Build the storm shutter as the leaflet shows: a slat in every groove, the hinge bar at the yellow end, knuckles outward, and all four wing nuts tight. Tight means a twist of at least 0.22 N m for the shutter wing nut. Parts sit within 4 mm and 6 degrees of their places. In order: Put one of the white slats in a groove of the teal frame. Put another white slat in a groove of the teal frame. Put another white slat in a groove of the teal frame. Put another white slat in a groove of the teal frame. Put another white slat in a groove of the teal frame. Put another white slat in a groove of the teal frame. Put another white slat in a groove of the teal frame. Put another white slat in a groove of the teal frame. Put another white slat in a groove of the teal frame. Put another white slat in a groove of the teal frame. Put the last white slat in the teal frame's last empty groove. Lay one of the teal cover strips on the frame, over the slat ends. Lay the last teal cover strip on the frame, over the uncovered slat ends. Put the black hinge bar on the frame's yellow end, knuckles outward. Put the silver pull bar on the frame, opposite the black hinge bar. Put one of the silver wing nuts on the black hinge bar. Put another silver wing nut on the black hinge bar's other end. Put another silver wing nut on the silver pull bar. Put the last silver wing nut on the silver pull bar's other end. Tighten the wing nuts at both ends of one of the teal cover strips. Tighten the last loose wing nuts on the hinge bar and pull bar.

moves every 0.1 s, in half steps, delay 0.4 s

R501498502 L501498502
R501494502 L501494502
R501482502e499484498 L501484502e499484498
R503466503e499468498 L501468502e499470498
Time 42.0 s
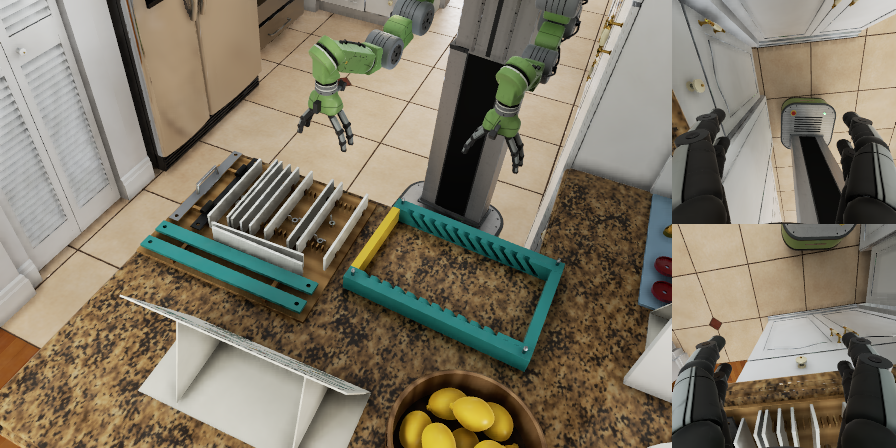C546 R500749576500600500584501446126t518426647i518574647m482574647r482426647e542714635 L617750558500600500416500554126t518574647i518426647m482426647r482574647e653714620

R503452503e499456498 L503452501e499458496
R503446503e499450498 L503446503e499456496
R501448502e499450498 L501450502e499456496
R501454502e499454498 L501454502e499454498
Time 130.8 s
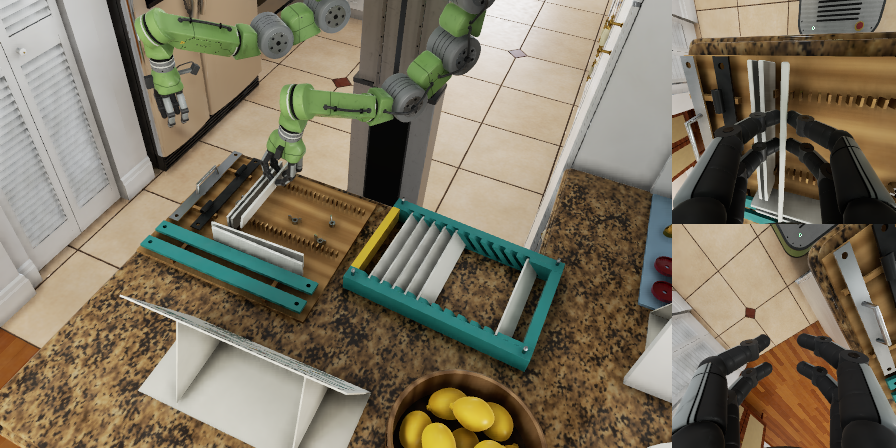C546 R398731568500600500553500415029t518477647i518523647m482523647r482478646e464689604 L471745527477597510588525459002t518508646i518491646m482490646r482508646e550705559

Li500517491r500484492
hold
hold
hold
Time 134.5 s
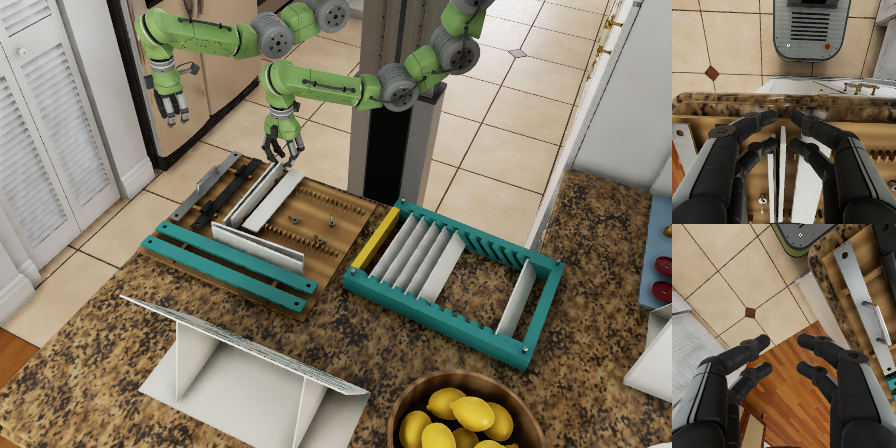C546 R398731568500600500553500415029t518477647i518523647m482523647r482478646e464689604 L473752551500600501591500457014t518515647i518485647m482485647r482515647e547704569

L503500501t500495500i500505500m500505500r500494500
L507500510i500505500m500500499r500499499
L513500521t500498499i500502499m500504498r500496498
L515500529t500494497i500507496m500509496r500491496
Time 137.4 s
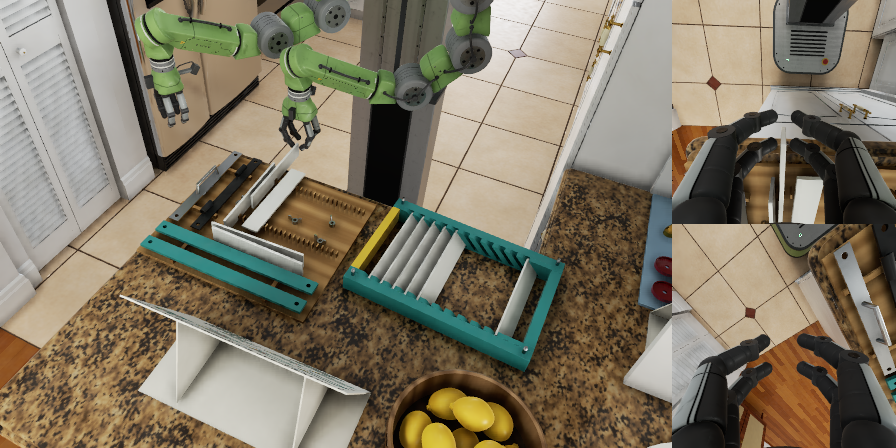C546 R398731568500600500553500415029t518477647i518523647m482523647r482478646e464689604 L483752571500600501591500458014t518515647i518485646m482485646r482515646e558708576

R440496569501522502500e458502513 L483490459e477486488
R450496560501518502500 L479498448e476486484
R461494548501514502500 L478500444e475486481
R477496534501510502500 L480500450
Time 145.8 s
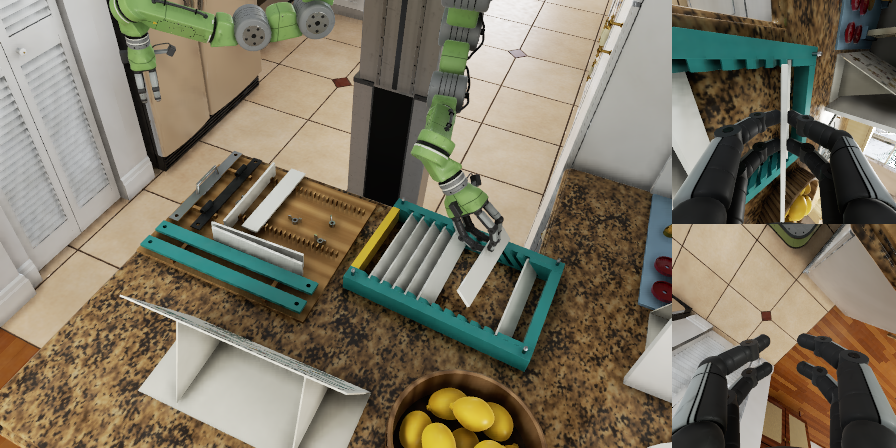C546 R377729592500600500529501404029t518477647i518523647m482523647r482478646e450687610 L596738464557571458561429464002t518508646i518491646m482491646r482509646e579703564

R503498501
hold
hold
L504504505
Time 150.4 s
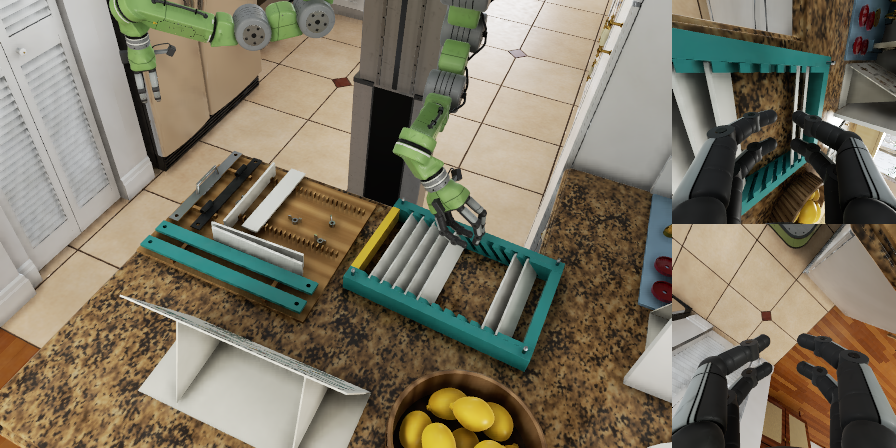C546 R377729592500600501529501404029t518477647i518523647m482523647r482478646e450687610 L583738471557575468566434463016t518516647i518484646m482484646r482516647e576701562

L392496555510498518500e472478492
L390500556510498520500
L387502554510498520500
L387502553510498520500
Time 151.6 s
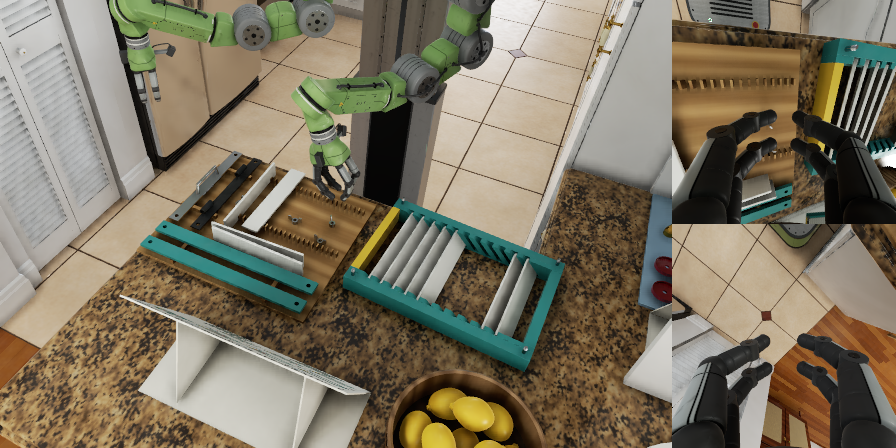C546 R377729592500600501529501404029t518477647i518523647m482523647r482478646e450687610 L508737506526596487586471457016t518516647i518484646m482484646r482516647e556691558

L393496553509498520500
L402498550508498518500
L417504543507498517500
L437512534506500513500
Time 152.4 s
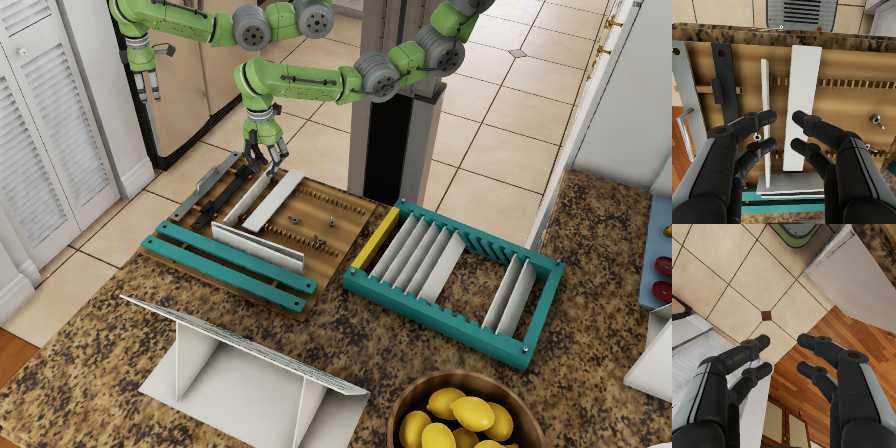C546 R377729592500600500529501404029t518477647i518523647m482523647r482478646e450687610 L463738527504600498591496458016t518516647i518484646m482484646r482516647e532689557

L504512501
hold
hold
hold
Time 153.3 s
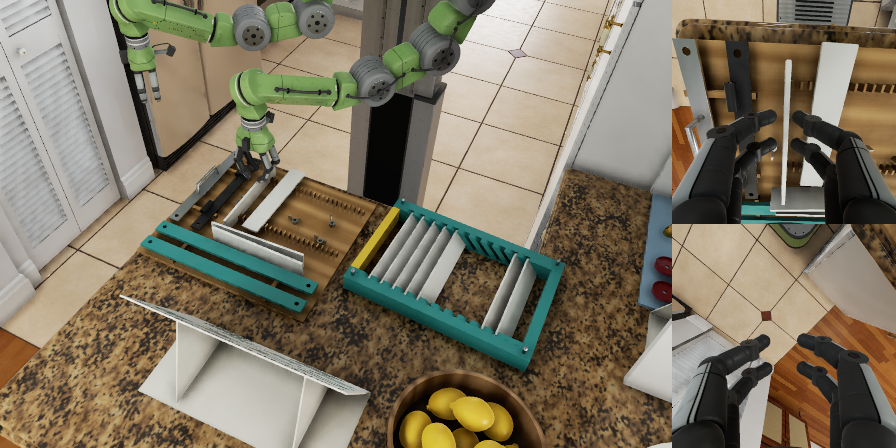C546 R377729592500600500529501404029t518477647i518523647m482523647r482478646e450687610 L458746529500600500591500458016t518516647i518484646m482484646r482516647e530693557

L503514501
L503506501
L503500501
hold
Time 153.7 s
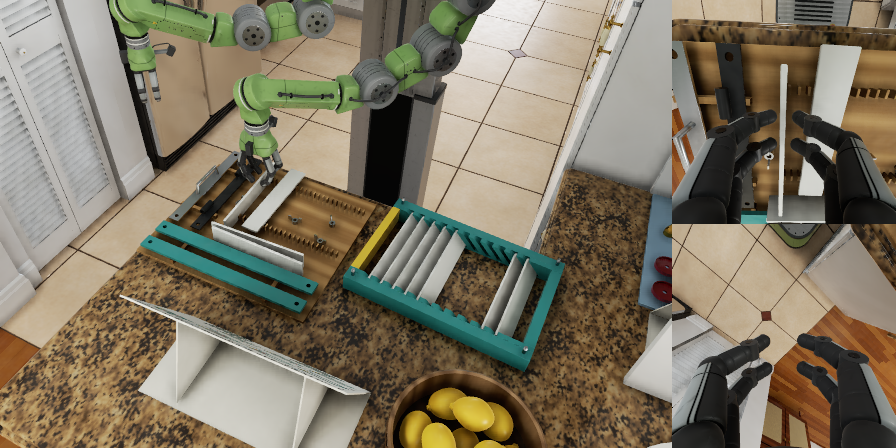C546 R377729592500600500529501404029t518477647i518523647m482523647r482478646e450687610 L460750530500600500591500458016t518516647i518484646m482484646r482516647e532695558

Lt500495500i500505500m500505500r500495500
hold
Lt500495500i500505500m500505500r500495500
Lt500495500i500505500m500505500r500495500
Lt500495500i500505500m500505500r500495500
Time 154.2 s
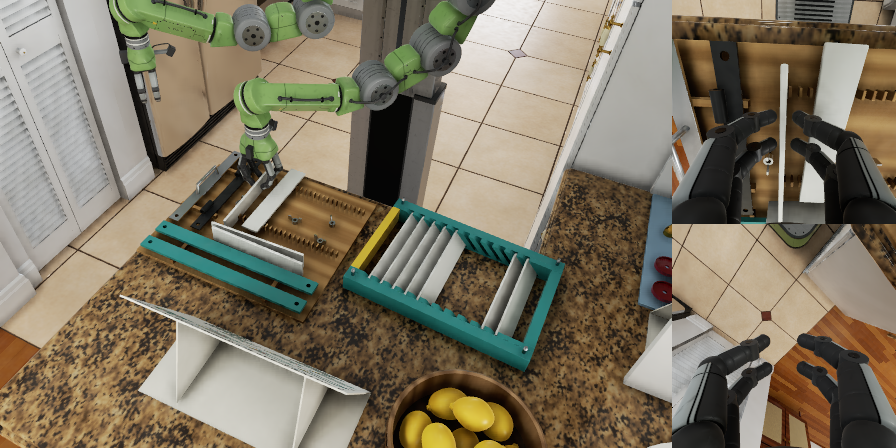C546 R377729592500600500529501404029t518477647i518523647m482523647r482478646e450687610 L459753530500600500591500458016t518516647i518484646m482484646r482516647e532696558

Lt500500499i500501500m500500499r500498500
L504494501t500495497i500508496m500508496r500493496
L505486503t500489495i500515493m500515493r500486493
L505470503t500485493i500520490m500521490r500481490
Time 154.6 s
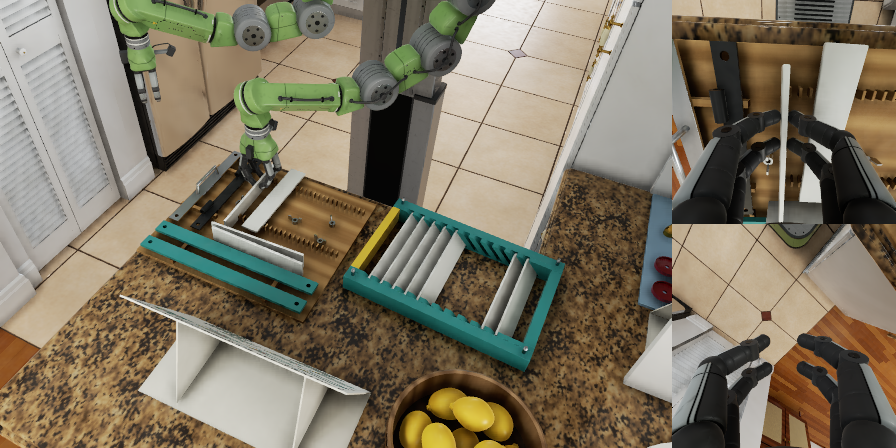C546 R377729592500600500529501404029t518477647i518523647m482523647r482478646e450687610 L459752530500600500591500458005t518510647i518489647m482489647r482510647e532696558

L505458503
L504452501t500487494m500519491
L504456501
L504466501
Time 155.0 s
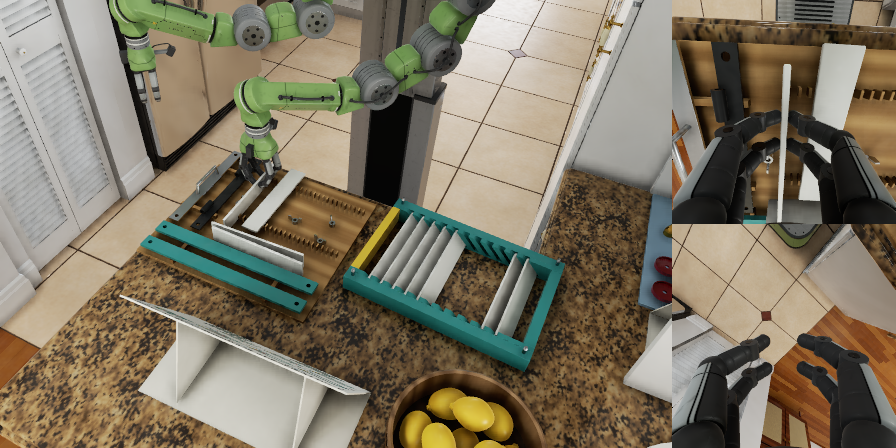C546 R377729592500600500529501404029t518477647i518523647m482523647r482478646e450687610 L460751530500600500591500458003t518509646i518491646m482490646r482509646e532696558

L503476501
L503484501
hold
hold
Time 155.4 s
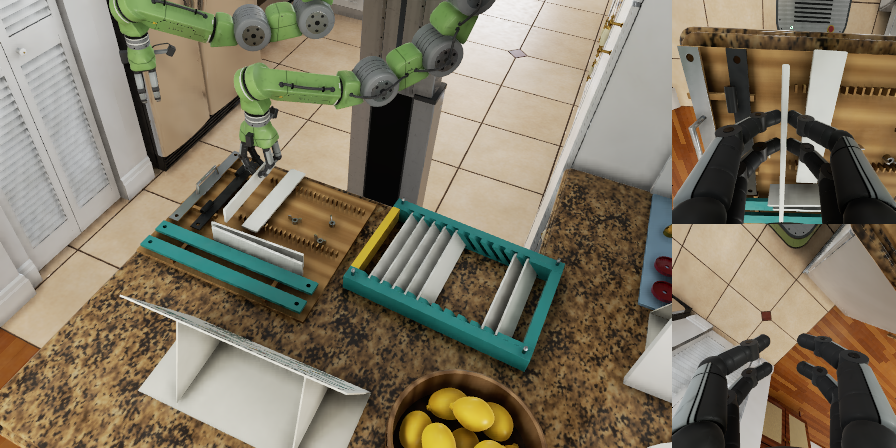C546 R377729592500600500529501404029t518477647i518523647m482523647r482478646e450687610 L460742530499600500591501458002t518509646i518491646m482491646r482508646e532693558

hold
L504484501
L510472497
L526472490497500497500
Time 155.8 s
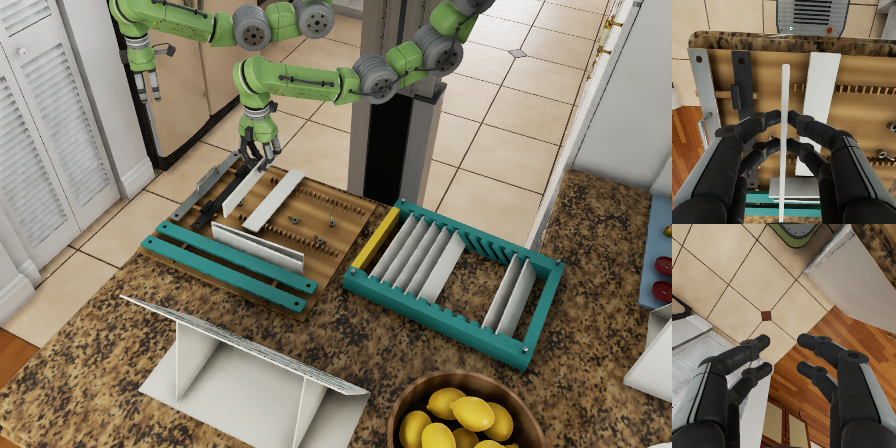C546 R377729592500600500529501404029t518477647i518523647m482523647r482478646e450687610 L460739530500600500591500458002t518509646i518491646m482491646r482508646e531691558

L545478482496500493500
L564486469494502489500
L584496459491502486500
L600500450491502484500e548490500
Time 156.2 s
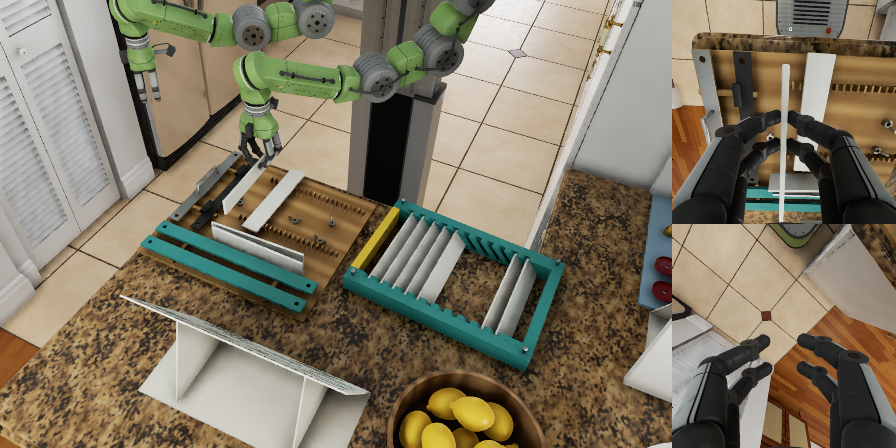C546 R377729592500600500529501404029t518477647i518523647m482523647r482478646e450687610 L461735530500600500591500458002t518509646i518491646m482491646r482508646e531690558

L610500444490502482500e554488500
L616498442490504480500e555488502
L619496446490504480500
L618496448490502480500
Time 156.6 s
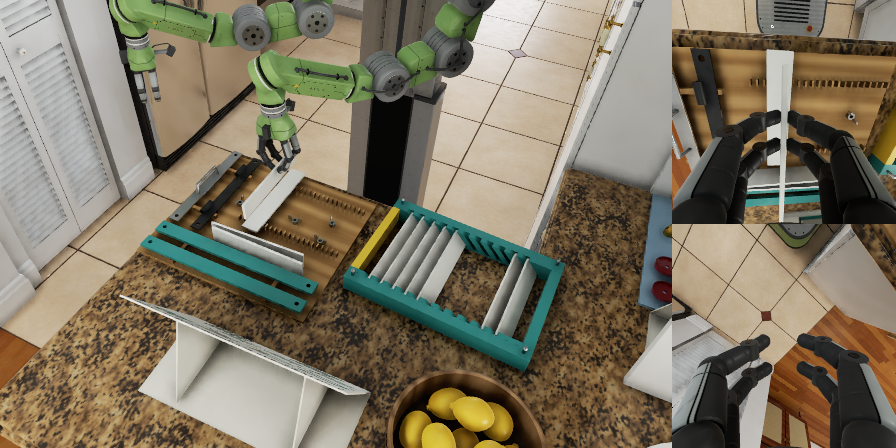C546 R377729592500600500529500404029t518477647i518523647m482523647r482478646e450687610 L476733522508600494590491457002t518509646i518491646m482491646r482508646e538689557

L616500449488502481500
L616502449487502479500
L618502450489502478500
L620500448490502480500
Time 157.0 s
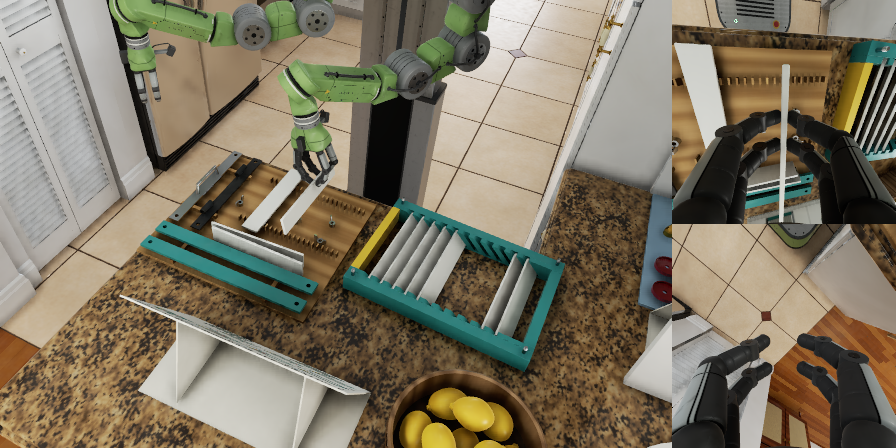C546 R377729592500600500529500404029t518477647i518523647m482523647r482478646e450687610 L501733510519597487587477456002t518509646i518491646m482491646r482508646e551688558

L620498448488504481500
L618500448488504481500
L618502448488502481500
L618504450486502481500
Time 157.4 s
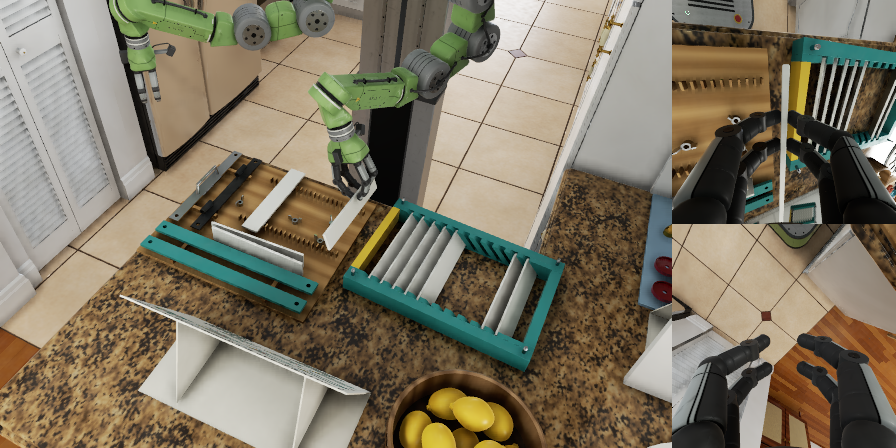C546 R377729592500600500529500404029t518477647i518523647m482523647r482478646e450687610 L525733499532592479582462457002t518509646i518491646m482491646r482508646e562689561

L618502450486502481500
L615498447488502481500
L611496446488504483500
L601498449489504485500
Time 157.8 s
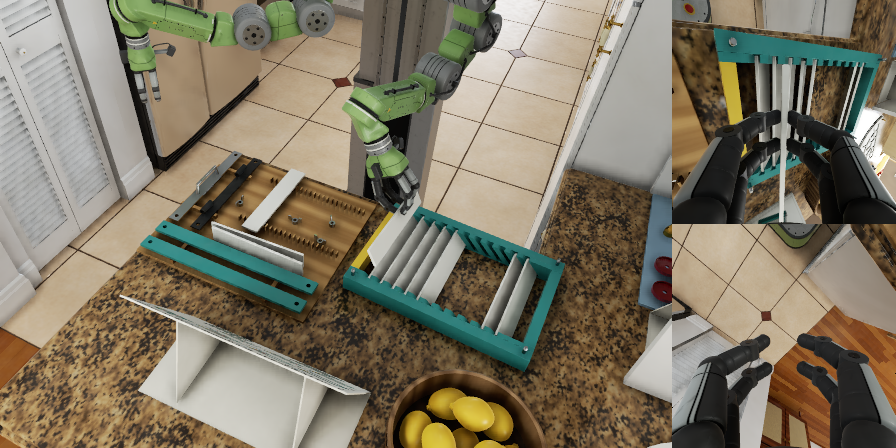C546 R377729592500600500529500404029t518477647i518523647m482523647r482478646e450687610 L551733487543586471576449459002t518509646i518491646m482491646r482508646e571692564

L589504455489502487500
L571514465490502488500
L554524477493502492500
L538536486
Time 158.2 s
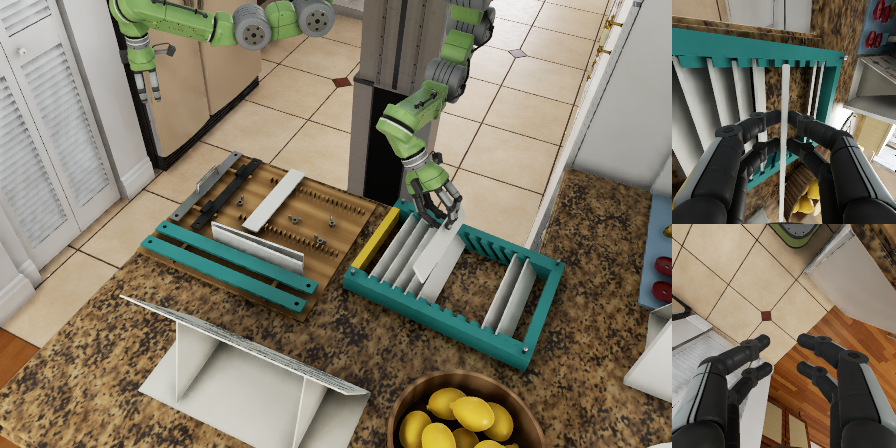C546 R377729592500600500529500404029t518477647i518523647m482523647r482478646e450687610 L575732475552577463568437462002t518509646i518491646m482491646r482508646e576697566

L524542490497500497500
L517536493
L511526496
L506512500
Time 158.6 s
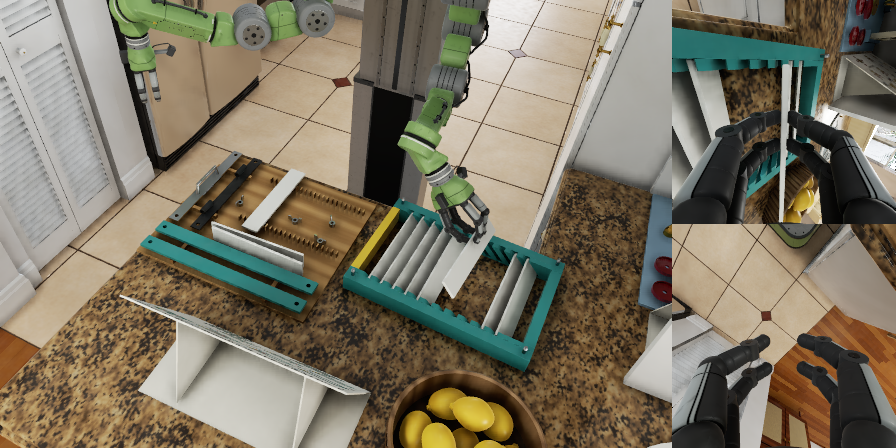C546 R377729592500600500529501404029t518477647i518523647m482523647r482478646e450687610 L588736468556572459563431465002t518509646i518491646m482491646r482508646e578700566

hold
hold
hold
L504504499499502503500
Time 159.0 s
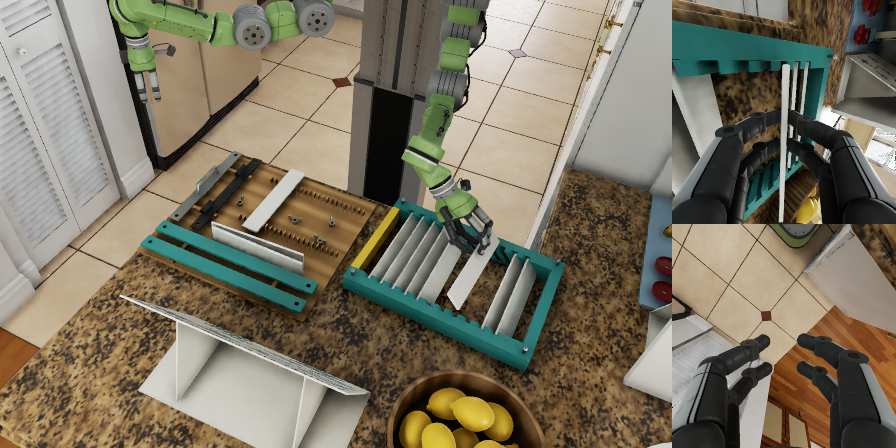C546 R377729592500600500529501404029t518477647i518523647m482523647r482478646e450687610 L591743467557571459562430465002t518509646i518491646m482491646r482508646e578703566

L506510498
L511514496
L515516495
L516514497
L515512502
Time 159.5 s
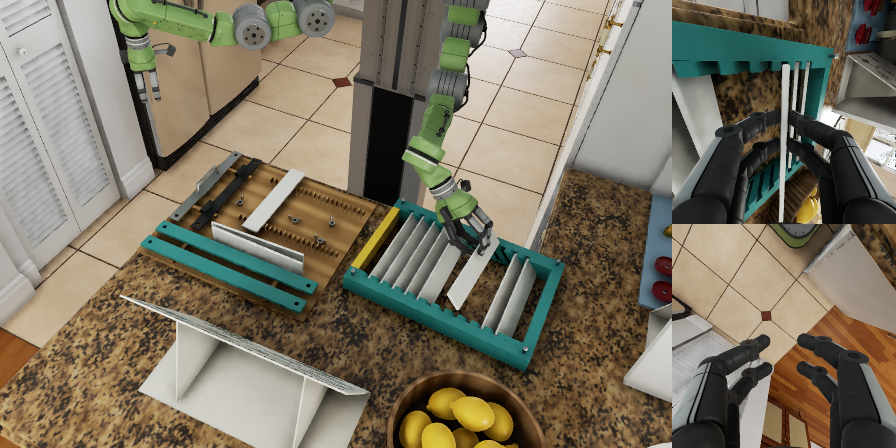C546 R377729592500600500529501404029t518477647i518523647m482523647r482478646e450687610 L591744467556571458563430465002t518509646i518491646m482491646r482508646e579704567

L513510500502498499500
L511510496504494499500
L512514492506494498500
L515520489506494498500
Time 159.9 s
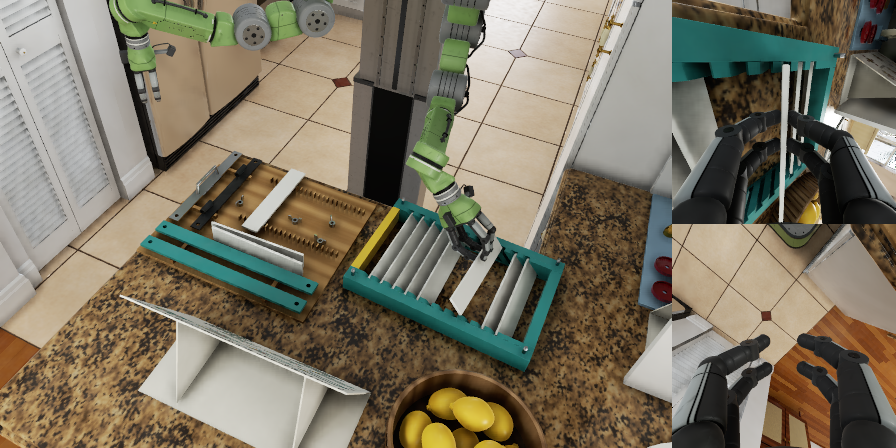C546 R377729592500600500529501404029t518477647i518523647m482523647r482478646e450687610 L594747466556571458563430465002t518509646i518491646m482491646r482508646e579704566

L519522488504496499500
L522524489504496499500
L520520490
L514516491t500490496i500515493m500514494r500486494
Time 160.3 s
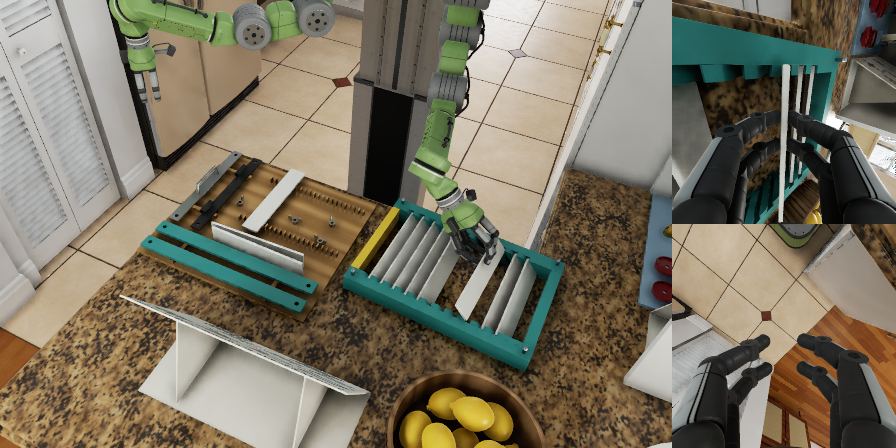C546 R377729592500600500529500404029t518477647i518523647m482523647r482478646e450687610 L596749465558572462563430465002t518509646i518491646m482491646r482508646e579704564

L509508495t500497499i500505498m500505498r500495498
Lt500501500i500499500m500499500r500501500
Lt500501500i500499500m500499500r500501500
Lt500502500i500499500m500499500r500501500
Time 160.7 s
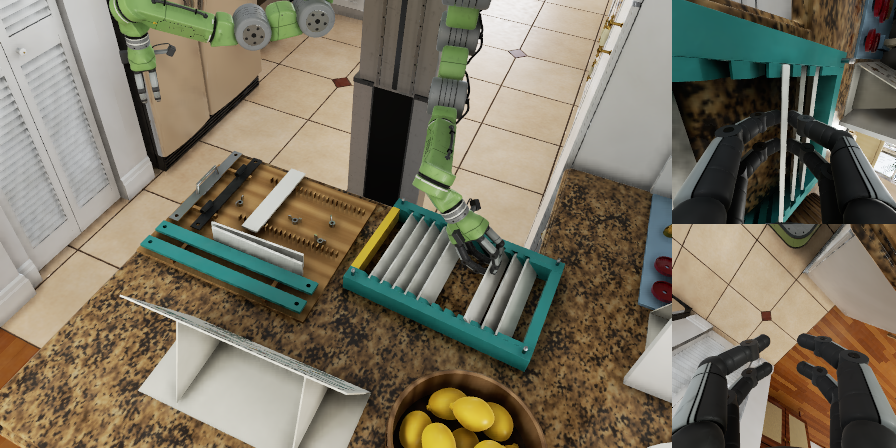C546 R377729592500600500529501404029t518477647i518523647m482523647r482478646e450687610 L600754462560572466563431465002t518509646i518491646m482491646r482508646e578705559

L501500502i500498500m500498500r500502500
Lt500501499
Lm500499499
hold
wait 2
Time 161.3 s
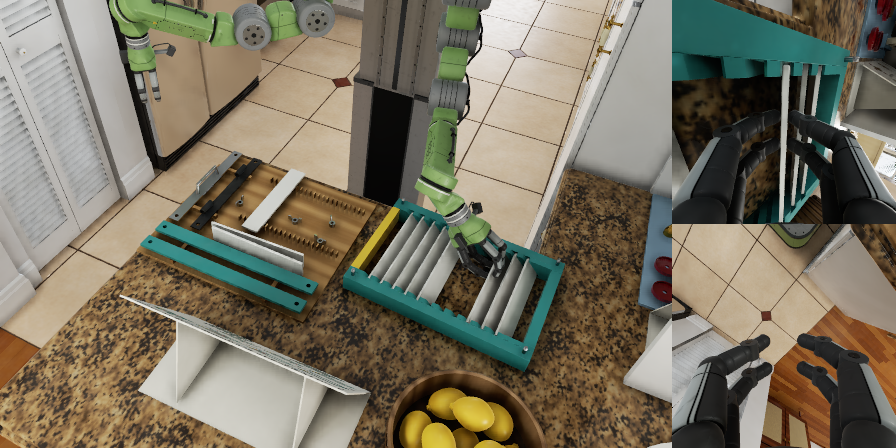C546 R377729592500600500529501404029t518477647i518523647m482523647r482478646e450687610 L601755461560572465563431465007t518512647i518489647m482488647r482511647e578705559

L494490506
L485478513
L476468518
L472456517t500501501m500500501
L470444518m500499501r500501500
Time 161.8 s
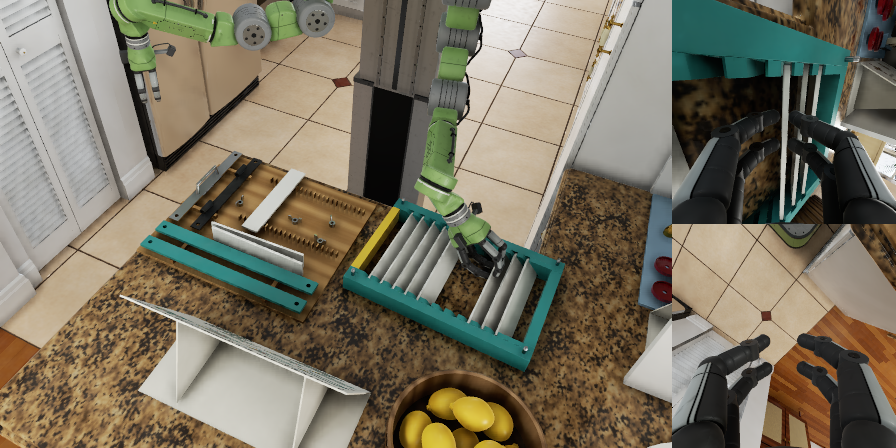C546 R377729592500600500529501404029t518477647i518523647m482523647r482478646e450687610 L600755461560572465563431465009t518512646i518487647m482488646r482512647e578705559

L466436519t500504501i500497500m500497501r500504500
L457448524503498503500t500509500i500491500m500491500r500509500
L443468531507498508500t500514500i500486500m500486500r500514500
L420480540509498514500t500516500i500483500m500483500r500517500e488476502
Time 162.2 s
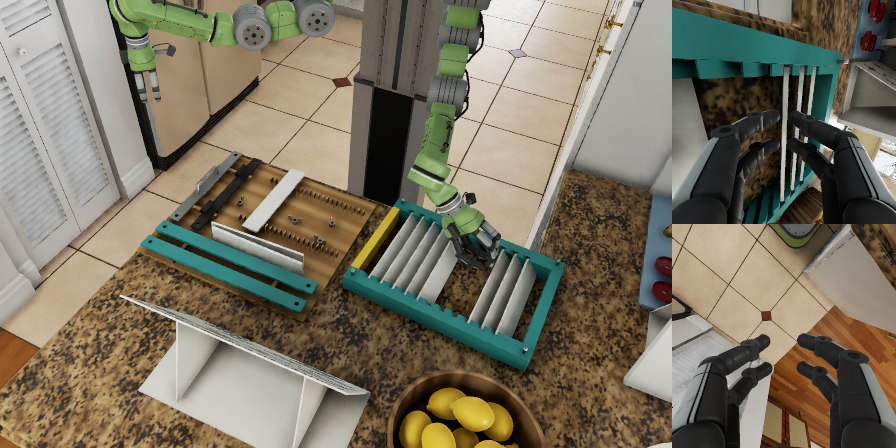C546 R377729592500600500529501404029t518477647i518523647m482523647r482478646e450687610 L596749464560572465563431465009t518512646i518487647m482487646r482512647e578704561

L402488550509498516500t500517500i500482500m500482500r500518500e486474502
L392492555510498518500t500517500i500482500m500482500r500518500
L386496559512500519500t500515500i500483500m500483500r500517500
L386498557513500521500m500489500r500511500
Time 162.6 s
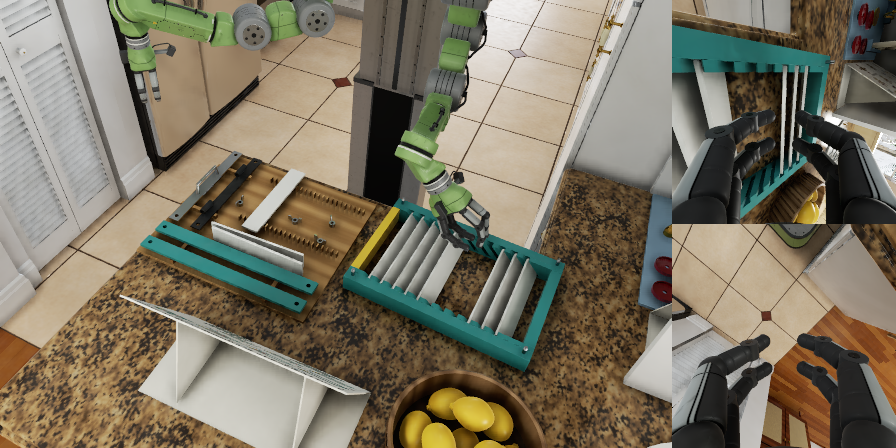C546 R377729592500600500529501404029t518477647i518523647m482523647r482478646e450687610 L585738469558574467565433464026t518522647i518480647m482479647r482520647e576700562

L390500556513498521500
L393500555510498520500
L394502556510498520500
L395504560513498521500
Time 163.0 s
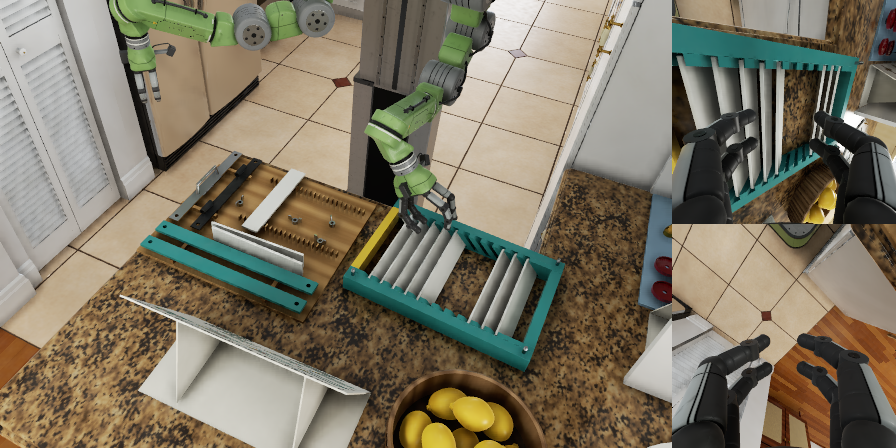C546 R377729592500600501529501404029t518477647i518523647m482523647r482478646e450687610 L562737481549583472573444461070t518543647i518458647m482458647r482542647e573696563

L394502563513498521500
L393498559511500522500
L392498555511500522500e459492490
L392500555511498522500
